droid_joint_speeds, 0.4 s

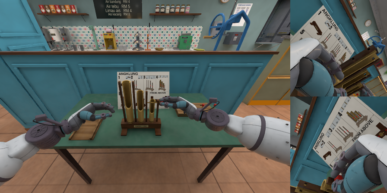R joints 92 68 -73 122 133 1 38, 692 -97 199, 2 100 1, 98 -2 -18, 2, tips 22 47 153, 34 71 154, 9 70 154. L joints 38 69 -16 127 142 -13 13, 618 176 203, 1 -100 -1, -100 -1 0, 20, tips 21 -38 153, 30 -78 154, 5 -78 155. Torso joints 293. Base. Head 0 33. Camera 263 0 522, 84 0 -55, 0 -100 0

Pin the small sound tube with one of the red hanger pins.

[0.00, 0.00, 0.00, 0.00, 0.00, 0.00, 0.00, 0.98, -0.004, -0.023, 0.005, 0.004, 0.017, 0.005, 0.001, 0.012, 0.005, 0.00, 0.00, 0.00, 0.00, 0.00, 0.00, 0.00, 0.83, 0.000, 0.000, 0.000, 0.000, 0.000, 0.000, 0.000, 0.000, 0.000, 0.000, 0.000, 0.000, 0.000, 0.00, 0.00]
